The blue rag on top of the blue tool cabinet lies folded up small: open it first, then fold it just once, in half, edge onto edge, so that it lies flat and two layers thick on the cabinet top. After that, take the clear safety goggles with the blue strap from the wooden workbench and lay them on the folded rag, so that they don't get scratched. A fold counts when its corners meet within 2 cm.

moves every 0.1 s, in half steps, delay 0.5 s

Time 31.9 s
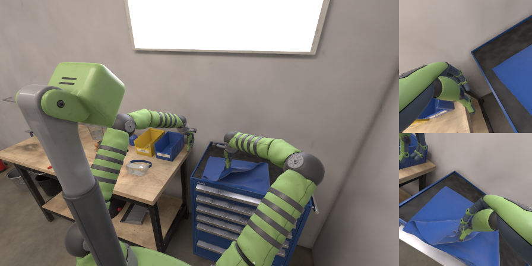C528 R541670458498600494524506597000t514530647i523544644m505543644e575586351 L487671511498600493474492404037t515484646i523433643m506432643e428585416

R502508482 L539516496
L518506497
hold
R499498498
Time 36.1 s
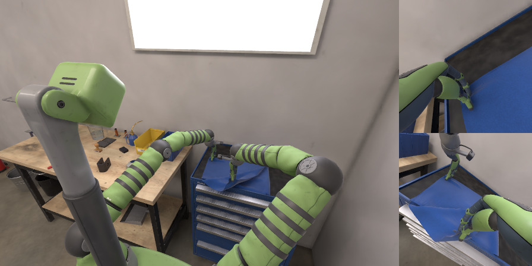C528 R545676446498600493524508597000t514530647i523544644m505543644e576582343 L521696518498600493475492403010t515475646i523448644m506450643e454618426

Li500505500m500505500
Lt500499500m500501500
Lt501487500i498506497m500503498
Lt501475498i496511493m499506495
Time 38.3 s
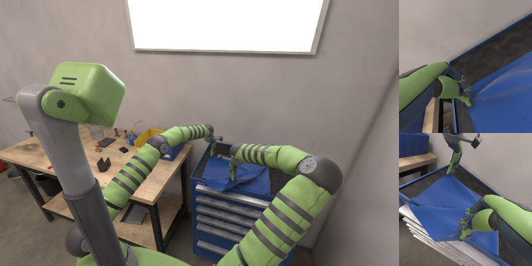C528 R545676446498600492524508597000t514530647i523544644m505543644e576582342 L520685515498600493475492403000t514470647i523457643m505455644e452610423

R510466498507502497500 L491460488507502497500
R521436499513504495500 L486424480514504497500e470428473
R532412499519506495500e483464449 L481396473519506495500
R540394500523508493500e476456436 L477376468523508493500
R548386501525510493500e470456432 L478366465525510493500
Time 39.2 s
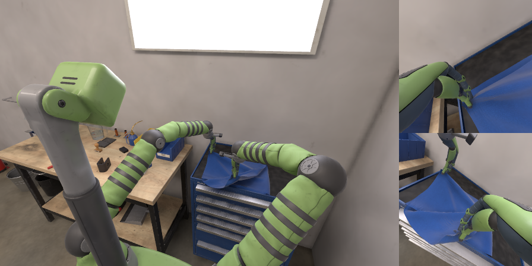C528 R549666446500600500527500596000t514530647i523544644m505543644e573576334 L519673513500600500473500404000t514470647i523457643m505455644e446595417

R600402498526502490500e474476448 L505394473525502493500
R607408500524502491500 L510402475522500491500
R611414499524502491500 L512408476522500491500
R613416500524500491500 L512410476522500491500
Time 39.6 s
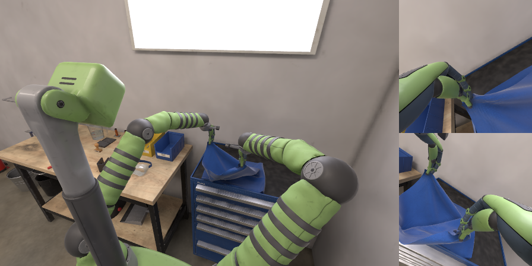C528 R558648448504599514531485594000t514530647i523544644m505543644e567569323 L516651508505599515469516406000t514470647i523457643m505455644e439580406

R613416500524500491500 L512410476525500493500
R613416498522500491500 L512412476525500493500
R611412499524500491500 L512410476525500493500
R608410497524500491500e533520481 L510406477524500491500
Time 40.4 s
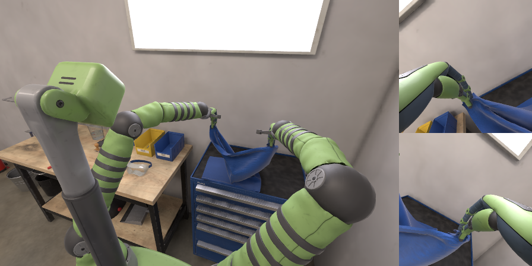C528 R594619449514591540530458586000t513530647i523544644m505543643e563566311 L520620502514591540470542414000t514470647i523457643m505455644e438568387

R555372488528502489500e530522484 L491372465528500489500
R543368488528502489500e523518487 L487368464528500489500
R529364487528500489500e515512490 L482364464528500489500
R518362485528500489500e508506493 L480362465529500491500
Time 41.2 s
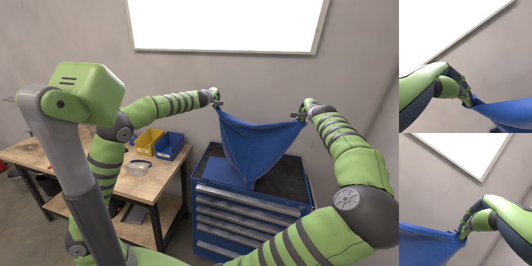C528 R620583449522574564525433570000t513530647i523544644m505543643e574573305 L522583494522574564476568431000t514470647i523457643m505455644e436561370

R498364477527500492500 L476366460526500490500
R496366472527500492500 L475366456526500490500
R493368464526500490500 L473368452526500490500
R490370457526500490500 L473370446527498492500
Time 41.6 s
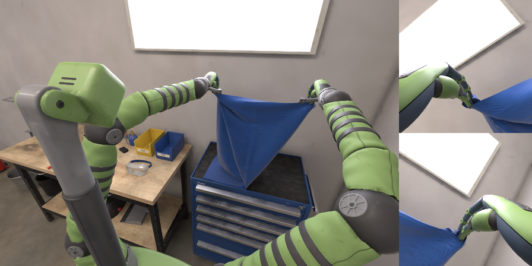C528 R623560447526562574520422559000t513530647i523544644m505543643e574573304 L519560489526562574479579442000t514470647i523457643m505455644e432558363

R485372448524500491500 L473372440525498493500
R482376441524500491500 L471374434525500493500
R476378432522502491500 L469378430522500491500
R472380427522502491500 L470380428522500491500
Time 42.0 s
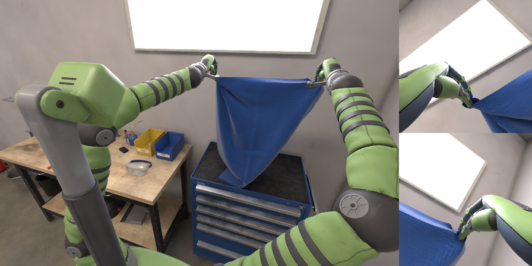C528 R623538444528549582517413546000t513530647i523544644m505543643e574573305 L516538484529549582484587453000t514470647i523457643m505455644e429557359

R471384423521500492500e491496482 L469384424521500492500
R469392420521500494500e496498478 L469392420521500492500
R470414415518500495500e495500465 L468416416517500494500
R467440414511500496500e491498448 L467440412513500495500
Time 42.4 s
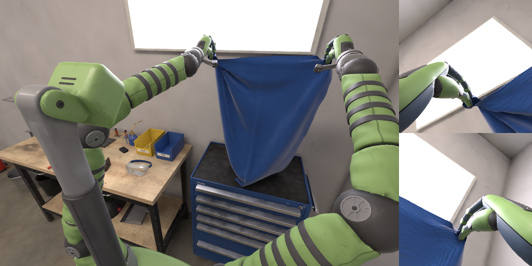C528 R622518437530536588512407534000t513530647i523544644m505543643e573572304 L512517475530536588488593466000t514470647i523457643m505455644e425555355

R467464414e488502436 L465466415
R467482418e491504431 L468482420
R471492430502500499500e493508436 L474494431
R476496443 L476498443
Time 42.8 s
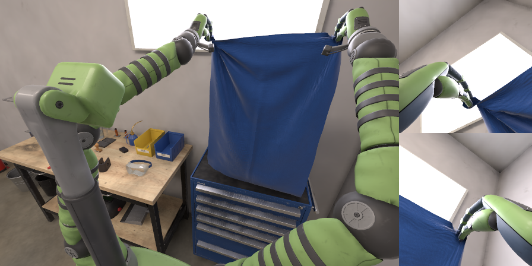C528 R618499425532525592508403523000t513530647i523544644m505543643e572572300 L508499463532525591492597477000t514470647i523457643m505455644e420554351

R481498462 L483500461
hold
hold
hold
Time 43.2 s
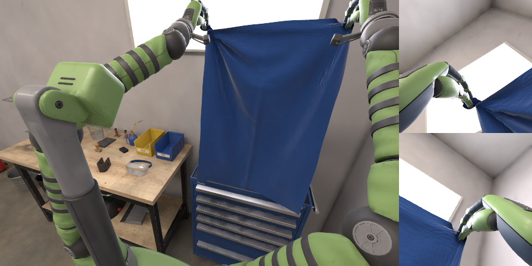C528 R613493412532521592507402520000t513530647i523544644m505543643e570572290 L503493450532520592493598481000t514470647i523457643m505455644e411553346

hold
hold
hold
hold
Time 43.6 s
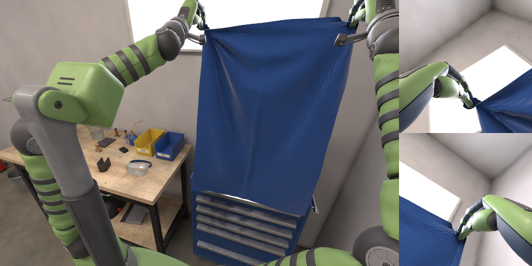C528 R611493405532521592507402519000t513530647i523544644m505543643e569573285 L501493444532520592493598481000t514470647i523457643m505455644e407552345

hold
L495498498
hold
L493498498
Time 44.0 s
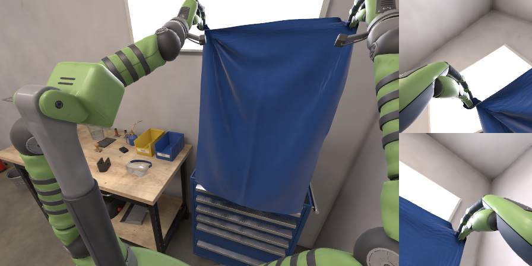C528 R611493406532521592507402519000t513530647i523544644m505543643e569573285 L501493444532521592493598481000t514470647i523457643m505455644e407552345

hold
hold
hold
hold
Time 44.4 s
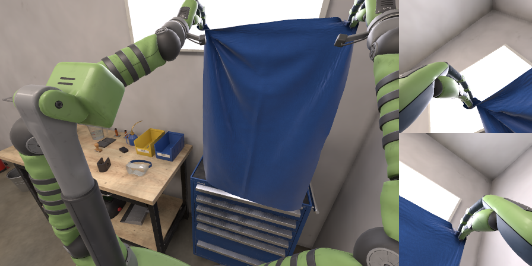C528 R611493406532521592507402519000t513530647i523544644m505543643e569573285 L501493444532521592493598481000t514470647i523457643m505455644e407552345

hold
hold
hold
hold
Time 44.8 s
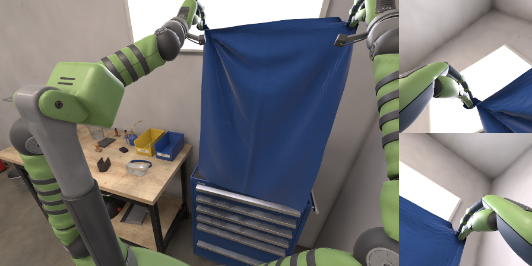C528 R611493406532521592507402519000t513530647i523544644m505543643e569573285 L501493444532521592493598481000t514470647i523457643m505455644e407552345

hold
hold
hold
hold
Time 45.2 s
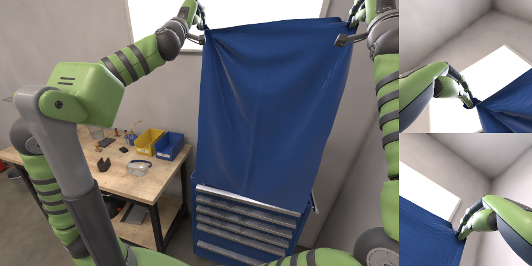C528 R611493406532521592507402519000t513530647i523544644m505543643e569573285 L501493444532521592493598481000t514470647i523457643m505455644e407552345

hold
hold
hold
hold
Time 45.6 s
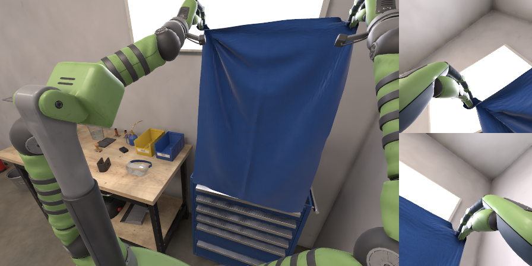C528 R611493406532521592507402519000t513530647i523544644m505543643e569573285 L501493444532521592493598481000t514470647i523457643m505455644e407552345

hold
hold
hold
hold
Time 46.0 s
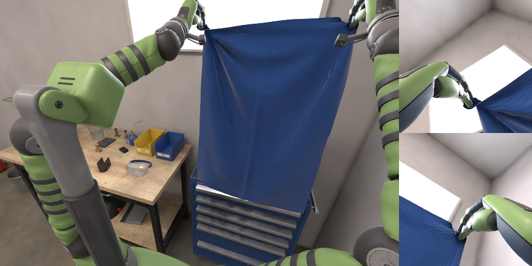C528 R611493406532521592507402519000t513530647i523544644m505543643e569573285 L501493444532521592493598481000t514470647i523457643m505455644e407552345

hold
hold
hold
hold
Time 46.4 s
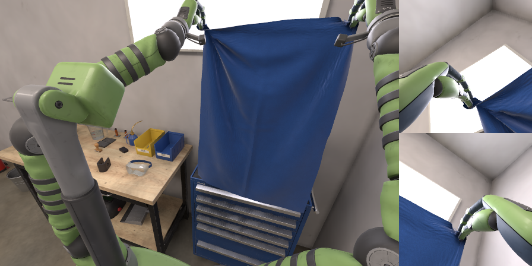C528 R611493406532521592507402519000t513530647i523544644m505543643e569573285 L501493444532521592493598481000t514470647i523457643m505455644e407552345

hold
hold
hold
hold
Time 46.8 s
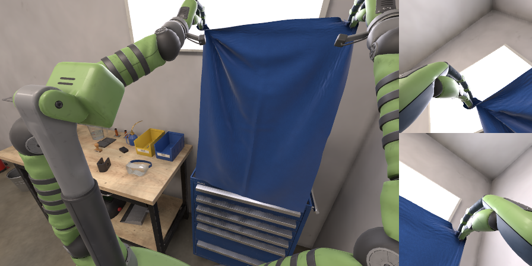C528 R611493406532521592507402519000t513530647i523544644m505543643e569573285 L501493444532521592493598481000t514470647i523457643m505455644e407552345

hold
hold
hold
hold
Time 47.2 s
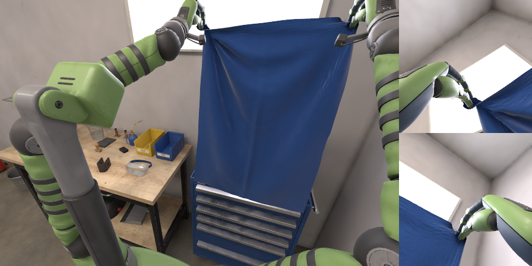C528 R611493406532521592507402519000t513530647i523544644m505543643e569573285 L501493444532521592493598481000t514470647i523457643m505455644e407552345

hold
hold
hold
hold
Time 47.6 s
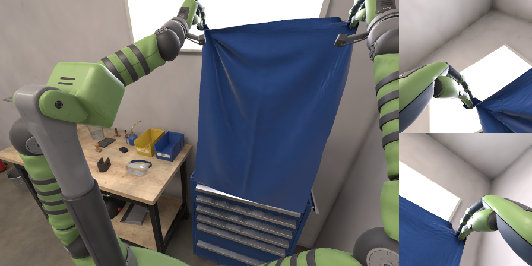C528 R611493406532521592507402519000t513530647i523544644m505543643e569573285 L501493444532521592493598481000t514470647i523457643m505455644e407552345

hold
hold
hold
hold
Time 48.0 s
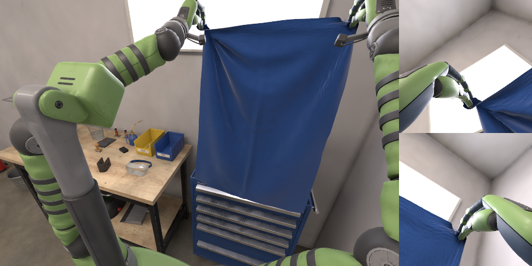C528 R611493406532521592507402519000t513530647i523544644m505543643e569573285 L501493444532521592493598481000t514470647i523457643m505455644e407552345

hold
hold
hold
hold
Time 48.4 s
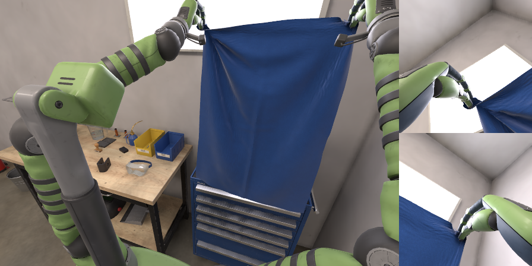C528 R611493406532521592507402519000t513530647i523544644m505543643e569573285 L501493444532521592493598481000t514470647i523457643m505455644e407552345

hold
hold
hold
hold
hold
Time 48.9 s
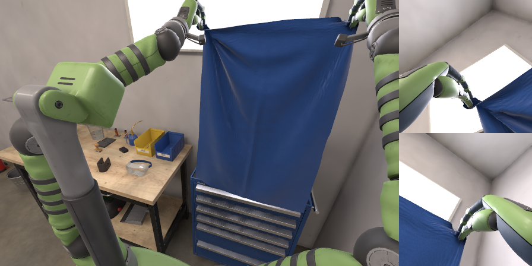C528 R611493406532521592507402519000t513530647i523544644m505543643e569573285 L501493444532521592493598481000t514470647i523457643m505455644e407552345

hold
hold
hold
R494500500 L496500500
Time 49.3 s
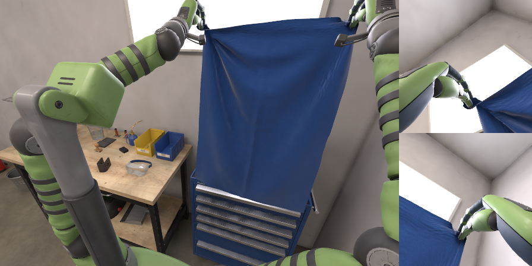C528 R611493406532521592507402519000t513530647i523544644m505543643e569573285 L501493444532521592493598481000t514470647i523457643m505455644e407552345

R494512500501502504500 L494516500
R492526501503502507500e477494472 L492532501
R490536502504502511500e468490465 L490544502e474500495
R490540502504502511500e466490466 L490546502
R492542501504502511500e469490469 L494546500
R494542502502502512500e479496472 L492544501
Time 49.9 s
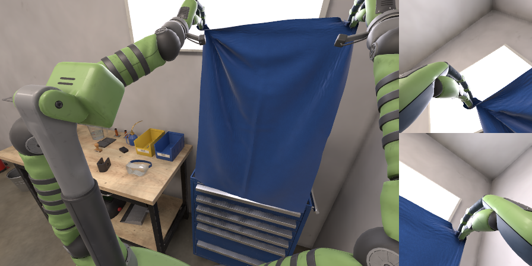C528 R611493406532521592508402519000t513530647i523544644m505543643e569573285 L501493444532521592493598481000t514470647i523457643m505455644e407552345

R493542503502502512500e493504475 L491546504
R491546504503502514500e517520477 L491552504
R488552502506504515500e540536476 L491560504
R489556504506504517500 L491566504
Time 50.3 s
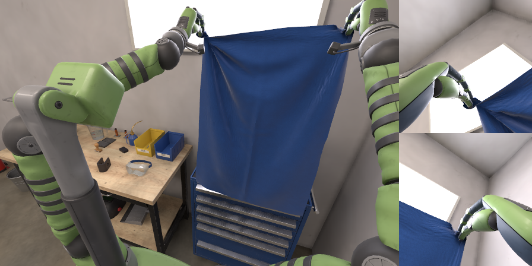C528 R610500406532520592514402517000t513530647i523544644m505543643e563571279 L500501444532520592493598481000t514470647i523457643m505455644e402552345

R489564506507506519500 L490576508e460502530
R492576512509506524500e590574500 L490590514e462504536
R495580527511506530500e599578524 L496590529498500501500
R505570552511508534500e584558552 L506578549
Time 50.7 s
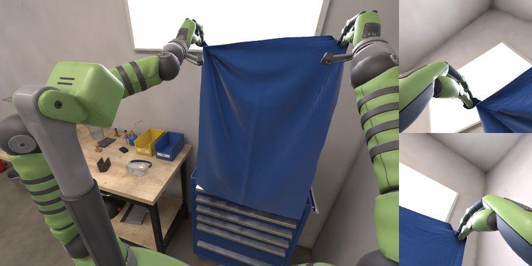C528 R609508407532521592521403515000t513530647i523544644m505543643e565573275 L500509445532520592493598481000t514470647i523457643m505455644e398552346

R515552573512508536500e548516570 L516556571
R521532590510508537500e514482582 L523536588498500501500
R527520599510510539500e493462588 L526524597
R528514603510510539500e480452593 L529518600498500501500
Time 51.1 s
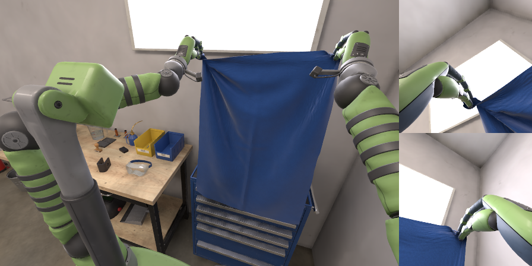C528 R608519408532521592534406509000t513530647i523544644m505543643e578584274 L499522447532520592493598481000t514470647i523457643m505455644e392553351

R530514602510510539500e472450596 L532516601498500501500
R531514599510510539500 L532516601498500501500
R529514594510510539500 L531518599496500501500
R528516590510510537500 L527520594
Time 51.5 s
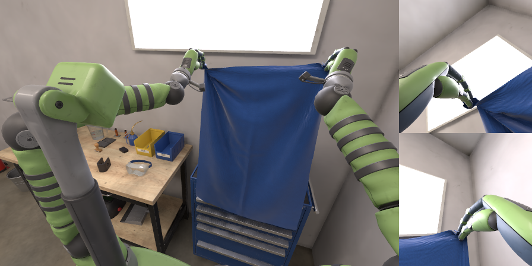C528 R612527422531522592553415502000t513530647i523544644m505543643e583585286 L503530459532521592493598480000t514470647i523457643m505455644e403552349

R524516587509510535500e488490603 L526522591496502501500e575522551
R527524588508510531500e503510610 L526528591e571526557
R526530591508510531500e513528619 L527534594496504501500e568530562
R529542598506510532500 L529544598496506501500e563534575
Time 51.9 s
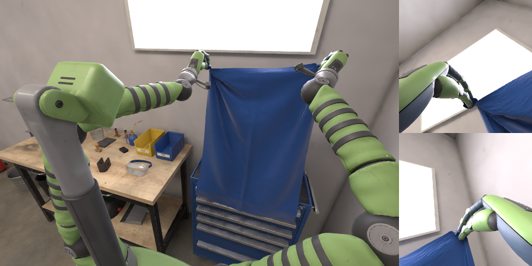C528 R618530439531523592570429494000t513531647i523544644m505543643e579577302 L509533476532523592492597478000t514470647i523457643m505455644e419554353

R530552606504510533500 L531552604494506502500
R529564609503510531500 L531564604494508500500e541540596
R527574605502508529500 L529572605494506500500e529542605
R525584600501508525500 L527584599494508500500e510544612
